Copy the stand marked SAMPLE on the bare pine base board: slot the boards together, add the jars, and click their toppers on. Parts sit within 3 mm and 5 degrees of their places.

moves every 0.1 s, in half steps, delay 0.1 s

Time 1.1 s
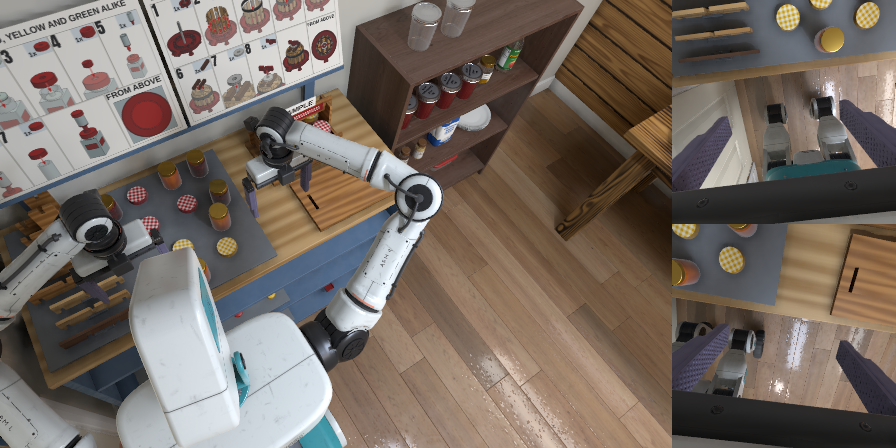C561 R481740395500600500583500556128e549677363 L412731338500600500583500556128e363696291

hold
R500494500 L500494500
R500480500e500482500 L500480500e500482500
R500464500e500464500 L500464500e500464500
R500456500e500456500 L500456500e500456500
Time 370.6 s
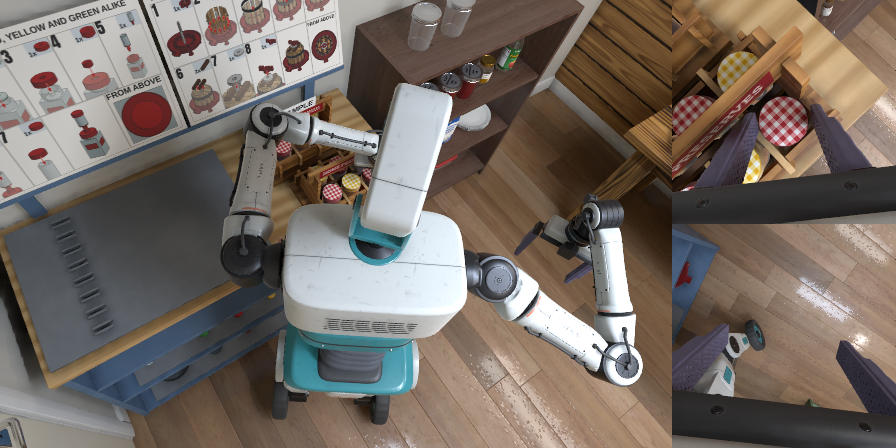C561 R652765370500600500585500447128e656728301 L546785453502592539600500494065e473700419

hold
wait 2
L500494498
L500486496500500500503
L499480494
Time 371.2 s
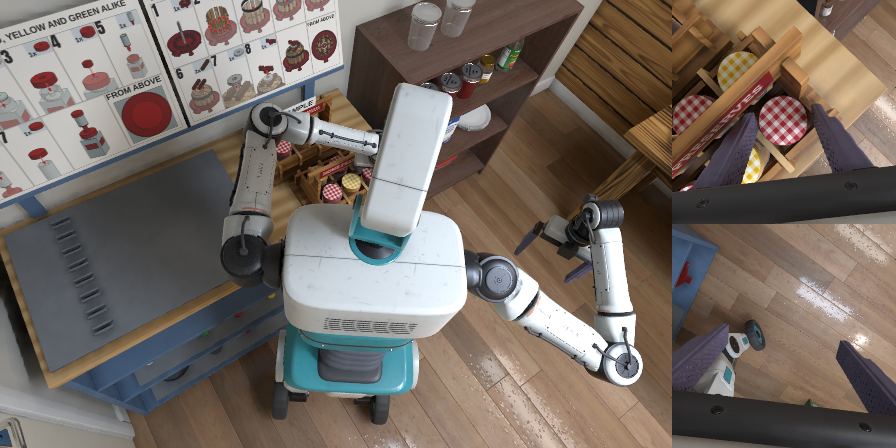C561 R652765370500600500585500447128e656728301 L546784453502592539600500494065e473699419

L499478492
L502476486500500500495
L506476483
L505484489
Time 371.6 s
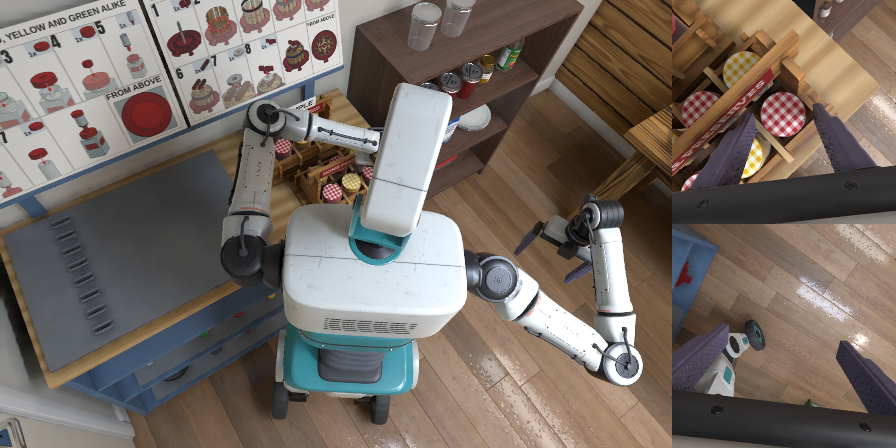C561 R652765370500600500585500447128e656728301 L546779450502592539600500494068e472696418

L503496494500500500505
hold
hold
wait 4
L495496495500492500500
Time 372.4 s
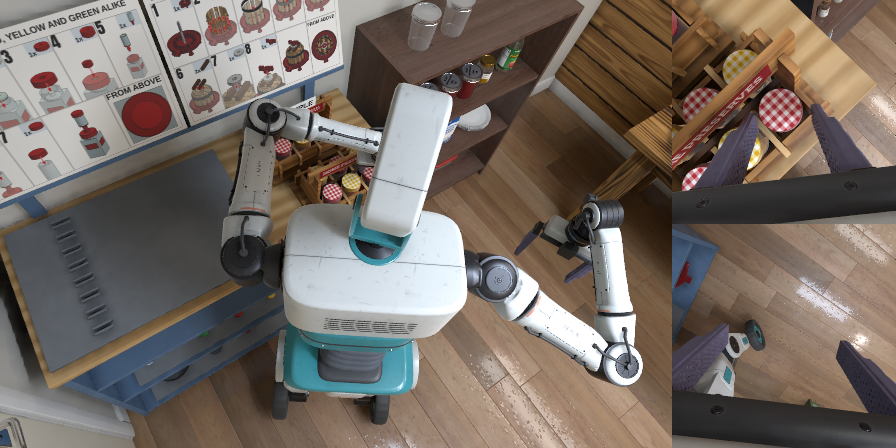C561 R652765370500600500585500447128e656728301 L546778449502592539600500494063e472696418

L491494489500484500500e506488499
L488492480500478500500
L483490476498470500500
L481492473498466500500
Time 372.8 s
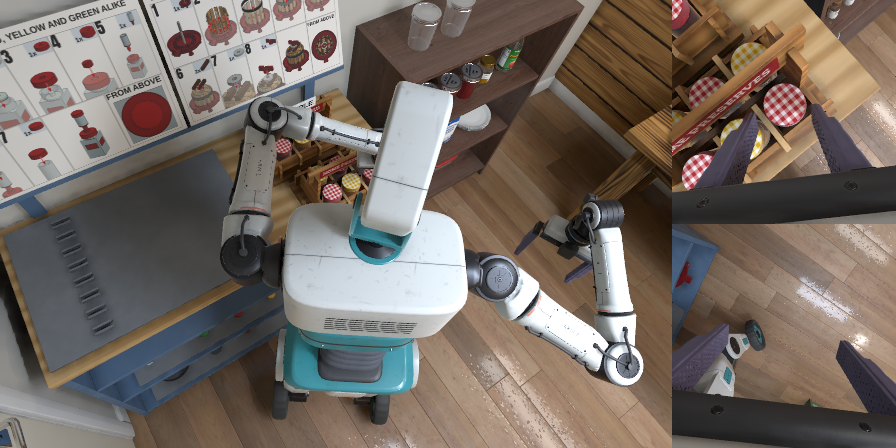C561 R652765370500600500585500447128e656727301 L544777446497592539600500508063e474694418

L483492474498468500500
L481494475498468500500
L479496477498466502500
L476498481500466502500
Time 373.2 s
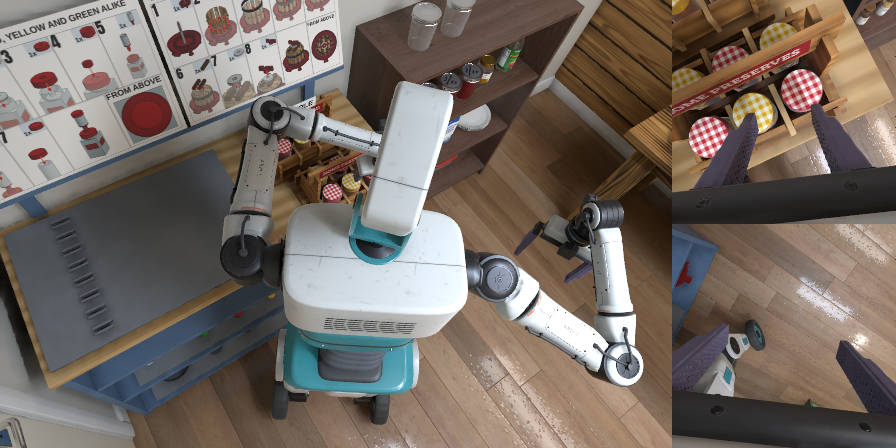C561 R652765370500600500585500447128e656727301 L540775441488593535594500533063e475694418

L474500483500468502500e504494499
L472500482502468500500
L472500482502468502500
L474502483502468502500
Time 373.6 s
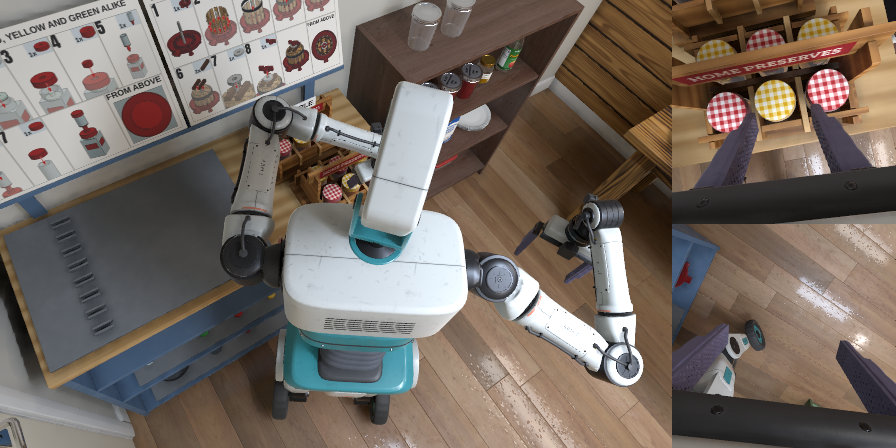C561 R652765370500600500585500447128e656727301 L534775437479592532583500555063e476693418

L474502481500466502500
L474502481500466502500
L474502483502468502500
L472502482502468502500
